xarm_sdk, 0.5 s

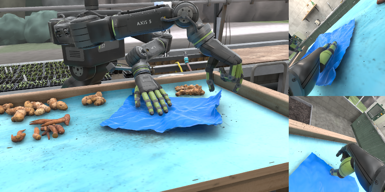R 699 -282 979, -1 1 -100, 98 22 -1, 30, tips 15 16 125, 15 78 125, 6 43 74, -10 40 66, -21 39 60. L 462 -302 866, 16 -15 -98, -70 68 -22, 30, tips 55 -104 74, 26 -142 98, 4 -155 101, -17 -144 99, -39 -123 85. Camera 843 -971 1181, -48 82 -31, 87 49 -5
right.set_servo_cartesian([698.5, -281.6, 978.6, -179.3, -0.7, 102.7])
right.set_gripper_position(265)
right.move_thumb(15.0, 15.6, 124.7)
right.move_index(15.1, 77.9, 125.4)
right.move_middle(6.2, 43.0, 74.5)
right.move_ring(-10.1, 39.8, 66.1)
right.move_little(-20.8, 38.9, 59.5)
left.set_servo_cartesian([461.7, -301.6, 866.2, -167.5, 0.2, -133.8])
left.set_gripper_position(264)
left.move_thumb(55.1, -103.7, 74.0)
left.move_index(26.2, -142.5, 98.1)
left.move_middle(4.0, -154.6, 101.1)
left.move_ring(-17.4, -143.6, 99.0)
left.move_little(-39.5, -122.9, 84.9)

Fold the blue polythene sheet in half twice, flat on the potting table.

right.set_servo_cartesian([688.1, -322.1, 973.7, -174.9, -0.7, 102.7])
right.move_thumb(15.4, 15.9, 124.7)
right.move_index(15.4, 78.2, 125.4)
right.move_ring(-10.3, 39.9, 66.4)
right.move_little(-21.1, 38.9, 59.8)
left.set_servo_cartesian([461.5, -301.3, 865.6, -167.8, 0.2, -133.8])
left.set_gripper_position(256)
left.move_thumb(55.4, -103.4, 74.6)
left.move_index(27.2, -141.0, 99.7)
left.move_middle(4.2, -153.8, 102.1)
left.move_ring(-17.6, -142.6, 99.3)
left.move_little(-39.5, -122.1, 85.8)
